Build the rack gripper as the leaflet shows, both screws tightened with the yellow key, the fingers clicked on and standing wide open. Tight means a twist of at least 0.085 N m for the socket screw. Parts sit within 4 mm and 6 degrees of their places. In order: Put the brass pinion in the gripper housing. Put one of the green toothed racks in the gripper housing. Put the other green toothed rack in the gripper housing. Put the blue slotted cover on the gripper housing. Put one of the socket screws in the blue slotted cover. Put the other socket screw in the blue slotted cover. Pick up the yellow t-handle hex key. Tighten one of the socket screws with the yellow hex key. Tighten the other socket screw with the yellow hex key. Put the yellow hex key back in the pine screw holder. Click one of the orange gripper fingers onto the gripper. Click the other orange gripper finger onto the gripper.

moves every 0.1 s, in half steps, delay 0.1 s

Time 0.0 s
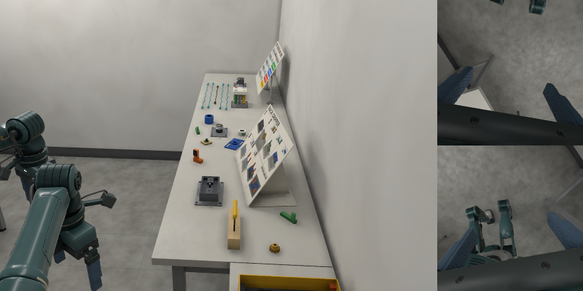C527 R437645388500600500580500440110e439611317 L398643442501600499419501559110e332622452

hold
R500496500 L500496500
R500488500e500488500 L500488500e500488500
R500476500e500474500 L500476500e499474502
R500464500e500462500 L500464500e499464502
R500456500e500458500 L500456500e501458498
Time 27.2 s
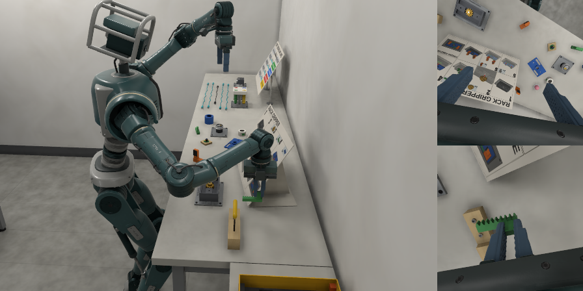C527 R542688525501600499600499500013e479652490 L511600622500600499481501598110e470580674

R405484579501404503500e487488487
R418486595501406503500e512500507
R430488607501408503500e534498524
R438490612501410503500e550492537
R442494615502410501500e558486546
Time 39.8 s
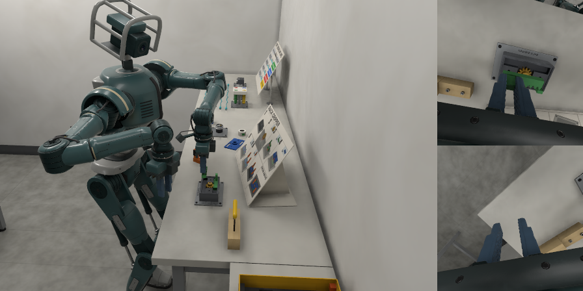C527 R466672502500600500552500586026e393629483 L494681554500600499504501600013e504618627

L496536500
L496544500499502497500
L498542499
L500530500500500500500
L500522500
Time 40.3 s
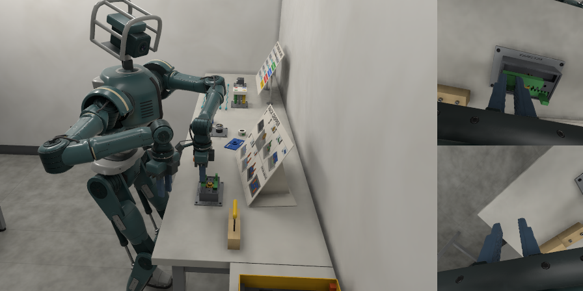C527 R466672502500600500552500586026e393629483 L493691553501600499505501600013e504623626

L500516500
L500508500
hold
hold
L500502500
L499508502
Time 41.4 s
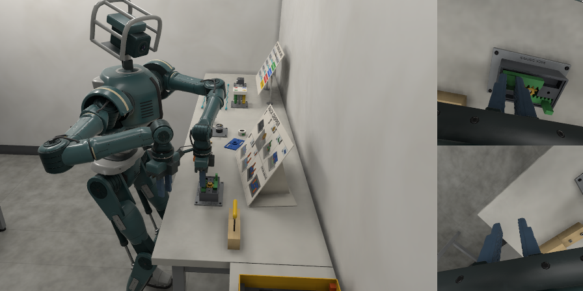C527 R466672502500600500552500586026e393629483 L493697554501600498506502600013e504626626

L500508500
L500508500
L500508500
L500508500
L498510499
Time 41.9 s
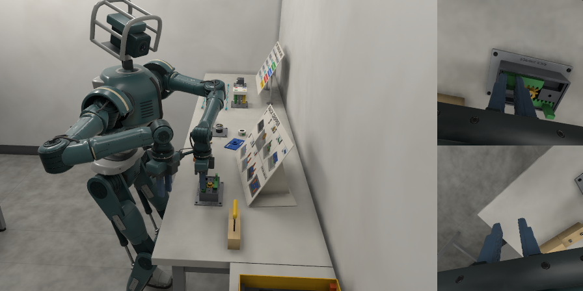C527 R466672502500600500552500586026e393629483 L493699554501600499506501600013e504628626

L498510499
L500508500
hold
hold
L500502500500500500514
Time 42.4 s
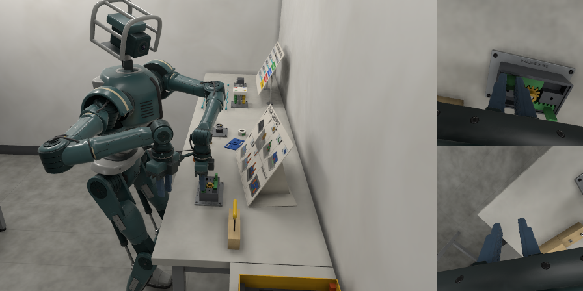C527 R466672502500600500552500586026e393629483 L493701554501600499506501600013e504629626

L500502500500500500513
hold
hold
L502492501
L502478501
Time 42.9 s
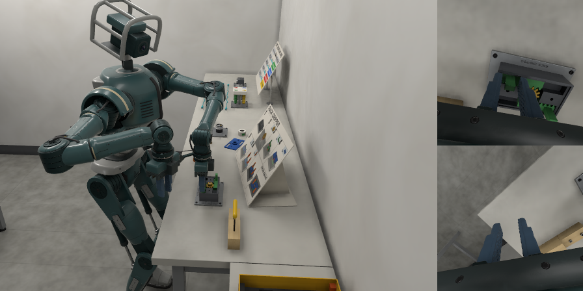C527 R466672502500600500552500586026e393629483 L493701554501600499506501600026e504629626

L501458503
L500438504500498500500
L492426521500486500500
L479428548500468500500
L468454577500450500524
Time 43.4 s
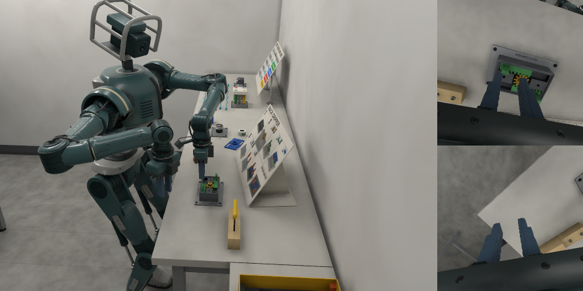C527 R466672502500600500552500586026e393629483 L492686557501600499498502600026e505621629

L462494597500438500500
L472522608502430501500
L491532615501426503500
L510530618501426503500
L524526619501426503500
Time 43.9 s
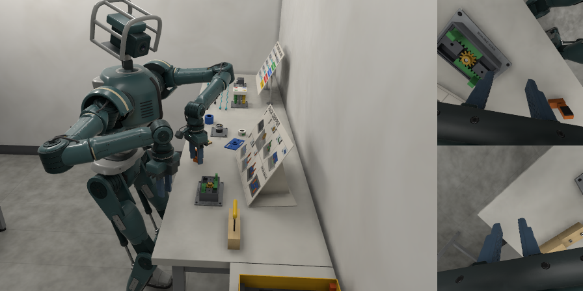C527 R466672502500600500552500586026e393629483 L486687585502600499440502580050e513615649

L533522616502428501500e508496614
L542520609502430501500e498496615
L549518607500430500500e488502616
L550518608500432500500
L552516609502434501500
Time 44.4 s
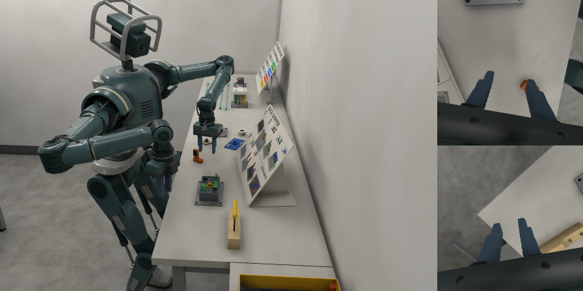C527 R466672502500600500552500586026e393629483 L497692616501600499403502525050e515615682

L555514608502434501500
L557512607502434501500
L559512609500434500500e441510597
L559512609501434498500
L556512606501434498500
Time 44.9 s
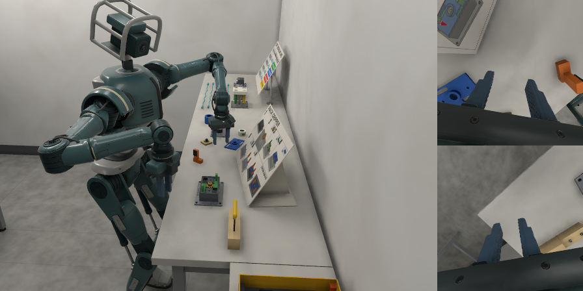C527 R466672502500600500552500586026e393629483 L512696645501600499407501462050e502619713

L555514604502434501500
L553516600502436501500
L547522587501444498500
L539530570501456498500
L528532546500470500500
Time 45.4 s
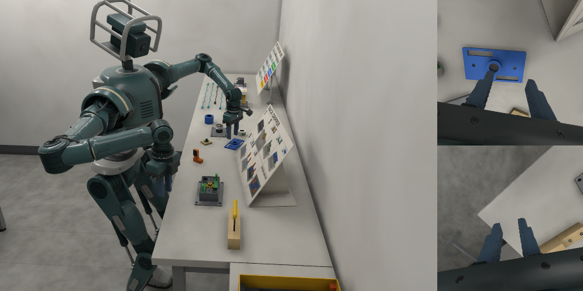C527 R466672502500600500552500586026e393629483 L526701671501600500444501417050e487624730

L516530524500484500500e501502498
L506522509
L502510501501500498500
hold
hold
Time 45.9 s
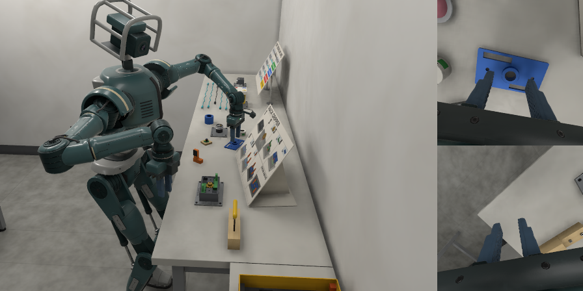C527 R466672502500600500552500586026e393629483 L529707676501600501453501412050e486625731

hold
L500504500
L500512500
L500518500
L500518500
L501516498500498500500
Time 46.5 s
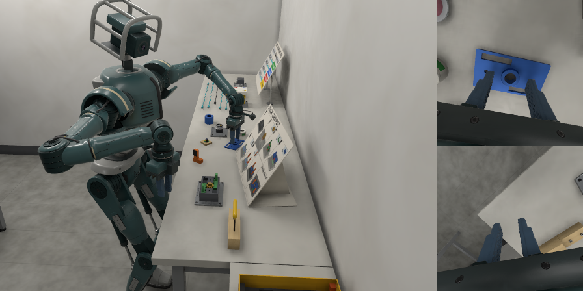C527 R466672502500600500552500586026e393629483 L529710676501600501453501412050e487626730

L501514498
L500510500500500500460
L500504500500500500460
L500500500500500500460
L500500500500500500460
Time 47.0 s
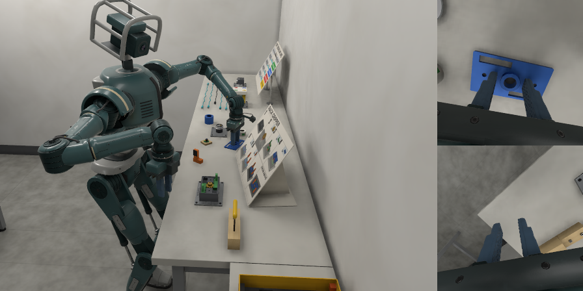C527 R466672502500600500552500586026e393629483 L529712675501600501453501412035e488626730

hold
hold
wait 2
L498486499
L496472495
L489456484500498500500
